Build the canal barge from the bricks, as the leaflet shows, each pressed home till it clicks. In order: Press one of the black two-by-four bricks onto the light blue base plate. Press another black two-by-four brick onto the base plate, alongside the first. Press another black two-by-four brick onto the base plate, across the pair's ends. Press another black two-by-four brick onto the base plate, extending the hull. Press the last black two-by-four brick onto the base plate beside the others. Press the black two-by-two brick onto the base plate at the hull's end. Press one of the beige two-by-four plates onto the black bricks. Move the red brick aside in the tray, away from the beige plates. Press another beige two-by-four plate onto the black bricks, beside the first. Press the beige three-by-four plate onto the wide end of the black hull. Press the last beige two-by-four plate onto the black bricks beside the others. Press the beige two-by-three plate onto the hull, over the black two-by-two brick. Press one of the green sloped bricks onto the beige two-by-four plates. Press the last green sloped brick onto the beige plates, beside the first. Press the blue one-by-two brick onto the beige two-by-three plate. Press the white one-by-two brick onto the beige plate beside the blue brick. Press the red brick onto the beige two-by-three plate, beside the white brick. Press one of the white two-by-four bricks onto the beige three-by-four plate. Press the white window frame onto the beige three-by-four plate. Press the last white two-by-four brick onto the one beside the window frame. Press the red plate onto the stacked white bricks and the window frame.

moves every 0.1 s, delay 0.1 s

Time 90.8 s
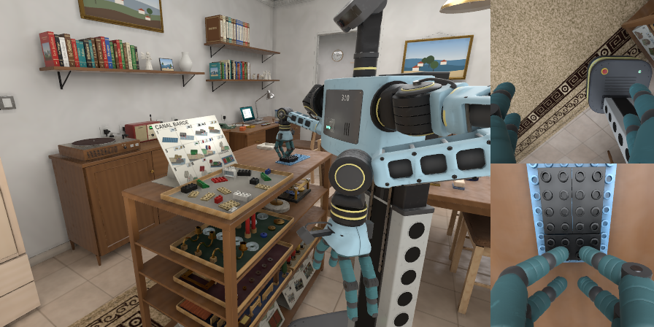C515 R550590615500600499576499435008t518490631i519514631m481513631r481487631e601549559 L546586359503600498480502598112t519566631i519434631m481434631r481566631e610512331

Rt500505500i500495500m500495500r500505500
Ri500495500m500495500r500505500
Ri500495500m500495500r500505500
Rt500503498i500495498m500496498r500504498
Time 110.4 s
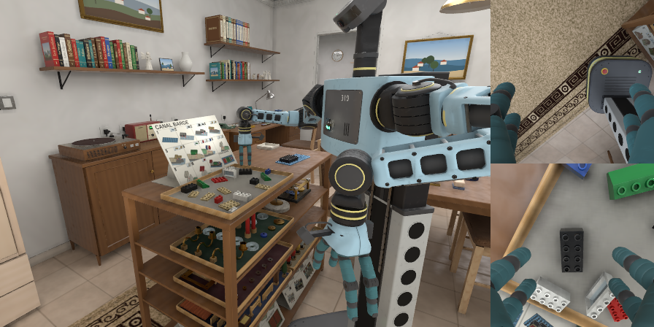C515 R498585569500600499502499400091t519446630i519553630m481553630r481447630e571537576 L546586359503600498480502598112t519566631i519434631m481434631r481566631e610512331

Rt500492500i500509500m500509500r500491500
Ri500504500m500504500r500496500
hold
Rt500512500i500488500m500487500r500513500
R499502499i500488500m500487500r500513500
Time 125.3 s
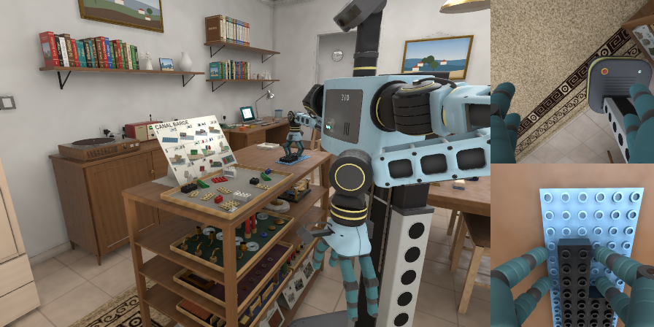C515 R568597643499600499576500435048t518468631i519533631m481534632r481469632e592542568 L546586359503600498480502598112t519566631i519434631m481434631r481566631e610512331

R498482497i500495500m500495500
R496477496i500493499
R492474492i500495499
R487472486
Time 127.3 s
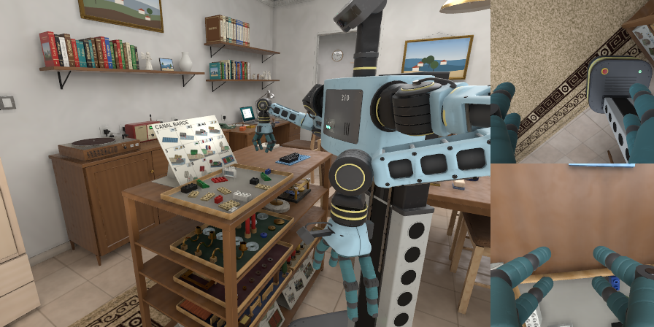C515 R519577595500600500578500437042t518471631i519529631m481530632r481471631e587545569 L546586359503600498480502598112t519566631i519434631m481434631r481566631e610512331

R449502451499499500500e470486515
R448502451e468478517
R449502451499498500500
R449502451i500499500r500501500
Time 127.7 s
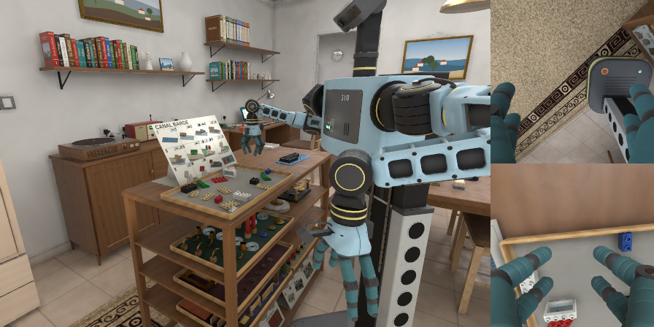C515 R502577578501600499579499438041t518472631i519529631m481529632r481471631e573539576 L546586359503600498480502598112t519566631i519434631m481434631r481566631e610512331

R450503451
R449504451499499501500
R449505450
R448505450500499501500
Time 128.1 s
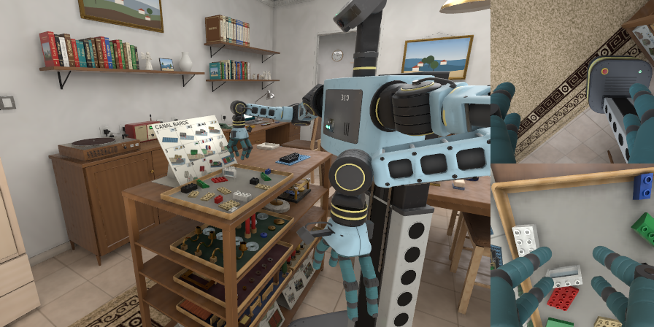C515 R489578565502600499580498439041t518472631i519528631m481529632r481471631e561532578 L546586359503600498480502598112t519566631i519434631m481434631r481566631e610512331

R449505450500499501500
R449504452e440428482
R449505453499499501500
R449506453
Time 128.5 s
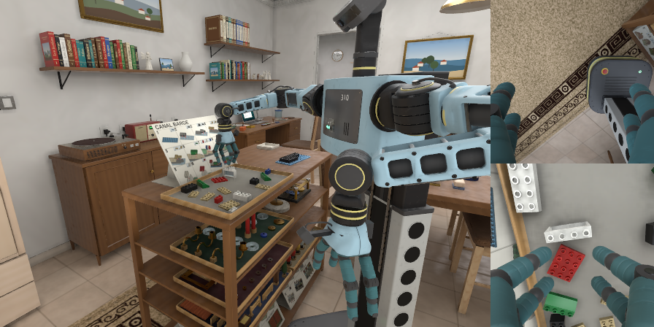C515 R474579550502600500580498440040t518472631i519528631m481529632r481472631e541508576 L546586359503600498480503598112t519566631i519434631m481434631r481566631e610512331

R449506453
R451506454499499501500e454480457
R454506456e459484455
R457507459
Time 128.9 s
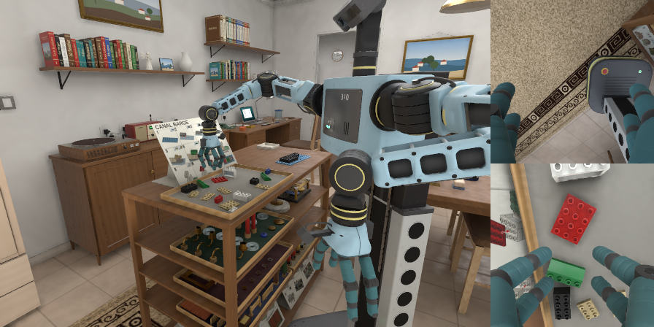C515 R459581536502600499581498441040t518472631i519528631m481529632r481472631e521496562 L546586359503600498480502598112t519566631i519434631m481434631r481566631e610511331

R461508463
R464509467
R470510472500499502500
R474511476e485504476
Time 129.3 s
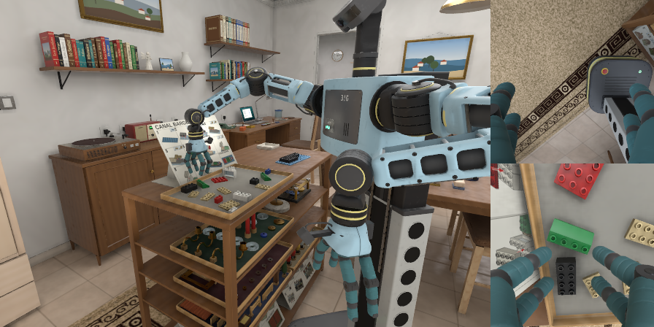C515 R446583523503600499581497442040t518472631i519528631m481529632r481472631e508496544 L546586359503600498480502598112t519566631i519434631m481434631r481566631e610512331

R480511481500499501500e488499476
R484510485e491495477
R488508490500500501500
R492507494e499494492
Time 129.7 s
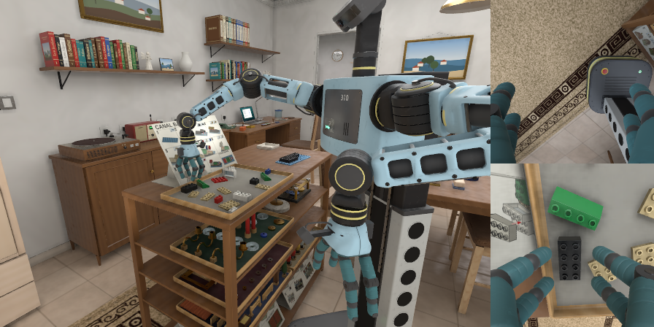C515 R441586518502600499582497442040t518472631i519528631m481529632r481472631e504496537 L546586359503600498480502598112t519566631i519434631m481434631r481566631e610512331

hold
hold
hold
hold
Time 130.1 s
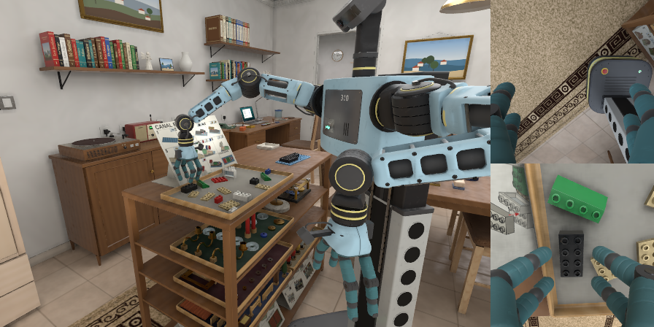C515 R440587517501600499582498442040t518472631i519528631m481529632r481472631e502496533 L546586359503600498480502598112t519566631i519434631m481434631r481566631e610512331

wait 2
Rt500505500i500495500m500494500r500505500
R498501498t500507498i500490498m500490497r500509498
Rt500504500i500496500m500495500r500504500
R498501497t500507498i500490497m500489497r500510497
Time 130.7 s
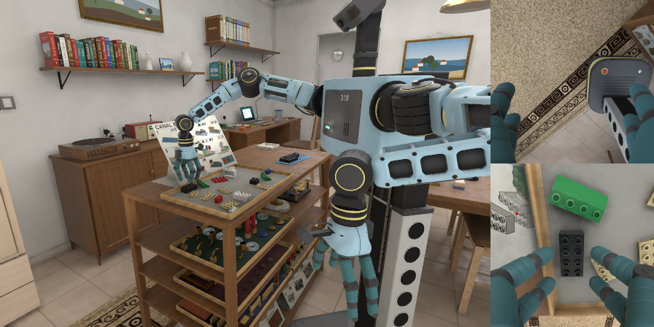C515 R440587517501600499582498442033t518475631i519525631m481525631r481475631e502496533 L546586359503600498480502598112t519566631i519434631m481434631r481566631e610512331

Rt500499501i500501501m500501501r500499501
hold
Rt500497501i500504501
hold
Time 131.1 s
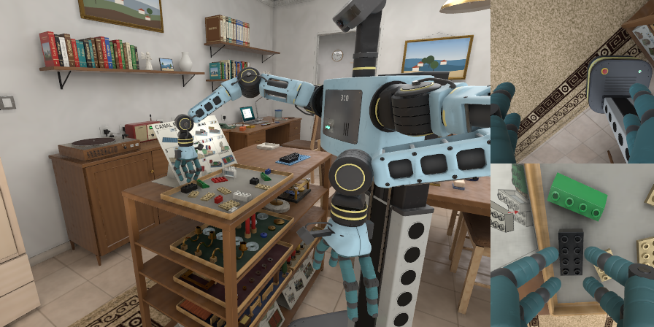C515 R440587516501600499582498442027t518478631i519521631m481521631r481479631e502496533 L546586359503600498480502598112t519566631i519434631m481434631r481566631e610512331

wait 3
R498502500
R498502500500500501500
hold
hold
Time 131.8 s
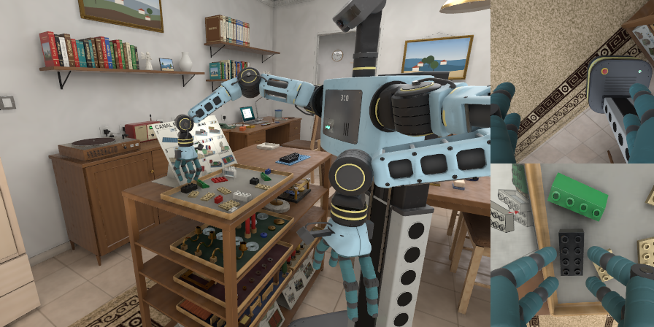C515 R439587516501600499582499442030t518477631i519523631m481523631r481477631e502496533 L546586359503600498480502598112t519566631i519434631m481434631r481566631e610512331

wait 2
L499503499
R498501499e504499508 L499506499e502503501
Re505502508 L499511499e502508500
Re506504509 L499516498e503514501
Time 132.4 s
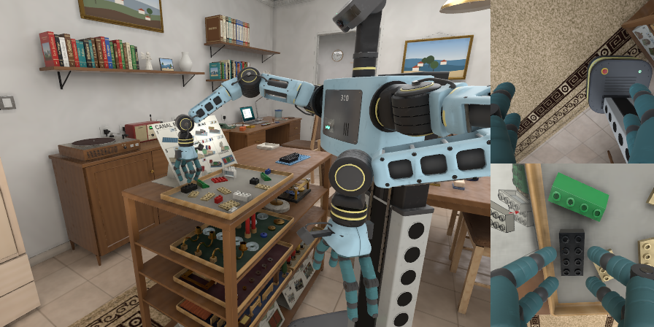C515 R439587516500600499582499442030t518477631i519523631m481523631r481477631e503496533 L546586359503600498480502598112t519566631i519434631m481434631r481566631e610512331

Re507506510 L499521498e503519501
Re508508511 L499524498e503522501
Re509510511 L499526499e502523501
Re509510510 L499526499e502523501
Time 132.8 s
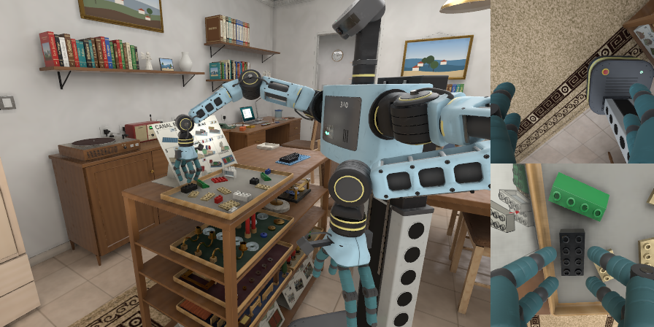C515 R439587516500600499582499442030t518477631i519523631m481523631r481477631e504498534 L546591359503600498480502598112t519566631i519434631m481434631r481566631e610517331

R498501499e508510509 L499524499e502522501
R498502499 L499521499e503519501
R499502499501500499500 L499516499
hold
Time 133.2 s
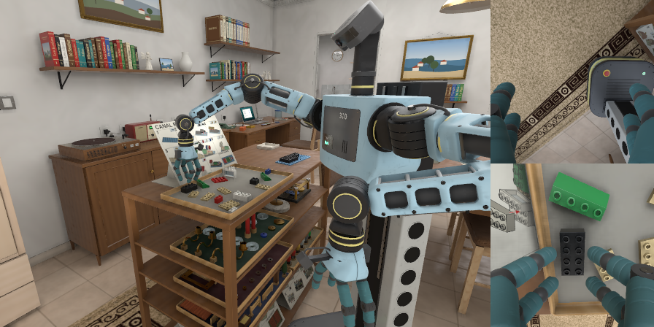C515 R439588516500600499582499442030t518477631i519523631m481523631r481477631e505502534 L546598359503600498480502598112t519566631i519434631m481434631r481566631e610524331

hold
hold
R498502499
hold
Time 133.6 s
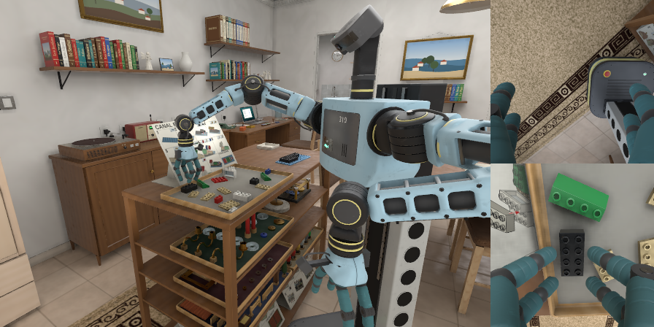C515 R439588516501600499582499442030t518477631i519523631m481523631r481477631e505503534 L546601359503600498480502598112t519566631i519434631m481434631r481566631e610526331

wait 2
R498502498
R498503497e504501511
R497504497
R497506498
R497508498e503504511
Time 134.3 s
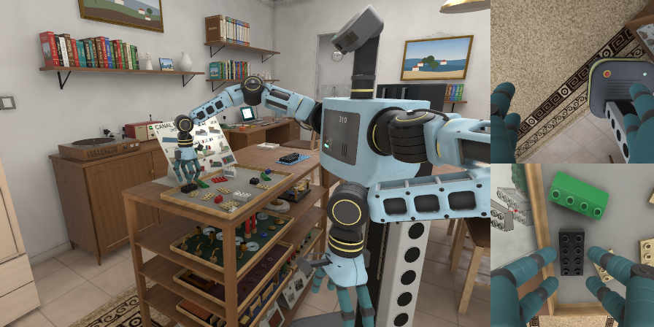C515 R439588516501600499582499442030t518477631i519523631m481523631r481477631e505504534 L546601359503600498480502598112t519566631i519434631m481434631r481566631e610526331

R498509498
R498509499
R498509499
R498509499
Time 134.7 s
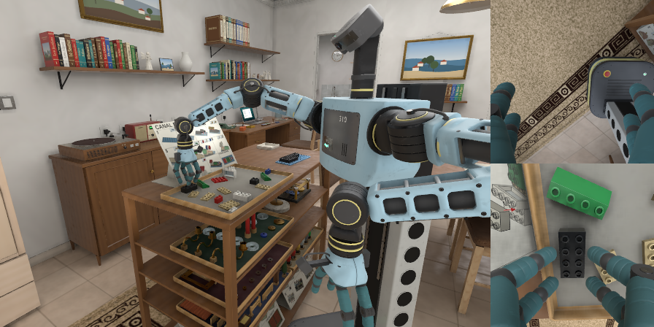C515 R439590516501600499582499442030t518477631i519523631m481523631r481477631e505506535 L546601359503600498480502598112t519566631i519434631m481434631r481566631e610526331

R498509498
R498509498
R499509499
R499510499
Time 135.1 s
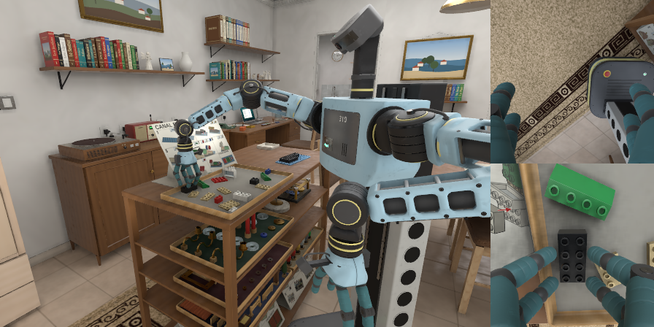C515 R439593516501600499582499442030t518477631i519523631m481523631r481477631e504507535 L546601359503600498480502598112t519566631i519434631m481434631r481566631e610526331

R499510499
R499509499
R499509499
R499509499
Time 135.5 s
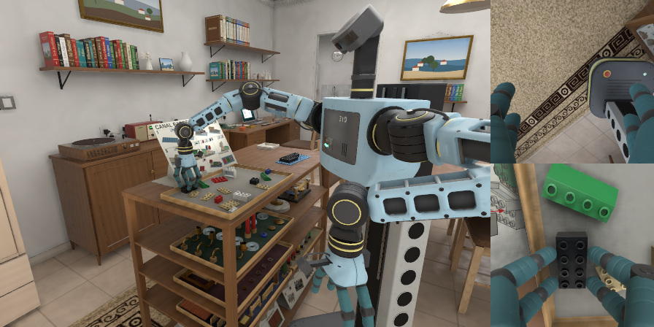C515 R439595516501600499582499442030t518476631i519523631m481523631r481477631e504508534 L546601359503600498480502598112t519566631i519434631m481434631r481566631e610526331

R499508499
hold
hold
hold
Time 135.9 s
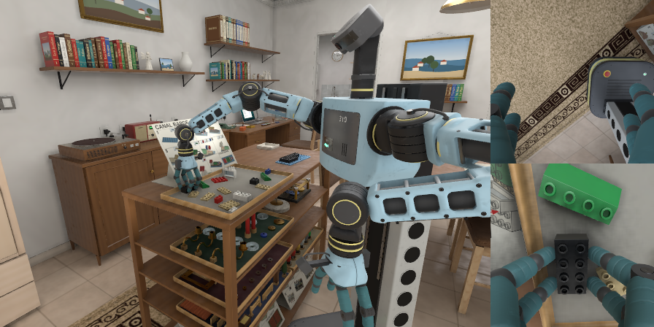C515 R439597516501600499582499442031t518476631i519523631m481523631r481476631e503509534 L546601359503600498480502598112t519566631i519434631m481434631r481566631e610526331

hold
R498503499
R498505499t500505500i500496500m500496500r500505500
Rt500508498i500488497m500487496r500513496
Rt500504500i500496500m500496500r500504500
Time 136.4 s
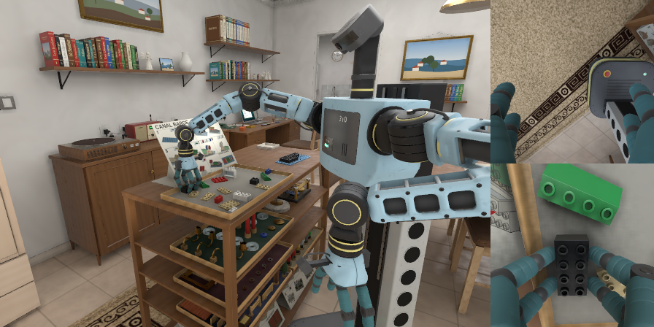C515 R439598516501600499582499442028t518478631i519522631m481522631r481477631e503509534 L546601359503600498480502598112t519566631i519434631m481434631r481566631e610526331

Rt500507498i500490497m500489497r500511497
Rt500512496i500482494m500481493r500519493
Rt500514495i500480492m500479492r500521492
Rt500510497i500485495m500484494r500516494
Rt500508497i500489496m500487495r500513495
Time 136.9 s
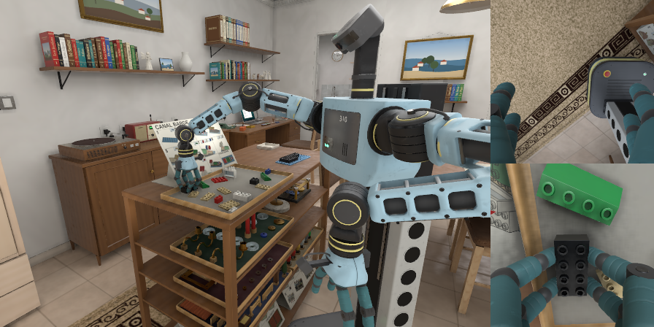C515 R439598515501600499582499442020t518482630i519518630m481518631r481482631e503510534 L546601359503600498480502598112t519566631i519434631m481434631r481566631e610526331

Rt500506498i500491497m500490496r500510496
Rt500505499i500492498m500491498r500509498
Rt500504499i500493498m500492498r500508498
Rt500506498i500491497m500490497r500510497
R498501499t500505499i500492498m500491497r500509497
R498499499i500493498m500492498r500508498
R498495499t500504499
